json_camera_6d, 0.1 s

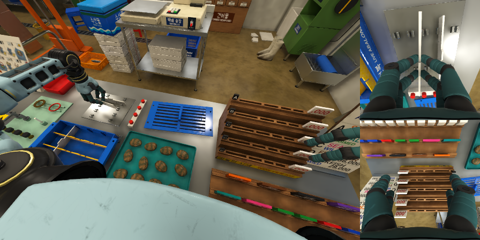R 359 79 254, 0 54 84, -97 -21 14, 112, tips 19 -66 131, 19 66 131, -19 66 131, -19 -66 131. L -426 -105 631, 0 54 84, 36 -79 50, 0, tips 19 7 131, 19 -8 131, -19 -8 131, -19 7 131. Base. Camera 569, 0 -54 -84
{"right": {"position": [0.359, 0.079, 0.254], "rotation": [-0.252, 0.815, -0.522, -0.968, -0.211, 0.138], "gripper": 0.112, "thumb": [0.019, -0.066, 0.131], "index": [0.019, 0.066, 0.131], "middle": [-0.019, 0.066, 0.131], "ring": [-0.019, -0.066, 0.131]}, "left": {"position": [-0.426, -0.105, 0.631], "rotation": [-0.934, -0.302, 0.190, 0.357, -0.788, 0.502], "gripper": 0.000, "thumb": [0.019, 0.007, 0.131], "index": [0.019, -0.008, 0.131], "middle": [-0.019, -0.008, 0.131], "ring": [-0.019, 0.007, 0.131]}, "base": [0.000, 0.000, 0.000]}

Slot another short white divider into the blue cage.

{"right": {"position": [0.359, 0.079, 0.254], "rotation": [-0.252, 0.816, -0.521, -0.968, -0.211, 0.137], "gripper": 0.112, "thumb": [0.019, -0.066, 0.131], "index": [0.019, 0.066, 0.131], "middle": [-0.019, 0.066, 0.131], "ring": [-0.019, -0.066, 0.131]}, "left": {"position": [-0.439, -0.066, 0.601], "rotation": [-0.772, -0.528, 0.353, 0.635, -0.646, 0.424], "gripper": 0.000, "thumb": [0.019, -0.005, 0.125], "index": [0.019, 0.011, 0.121], "middle": [-0.019, 0.011, 0.121], "ring": [-0.019, -0.011, 0.121]}, "base": [0.000, 0.000, 0.000]}
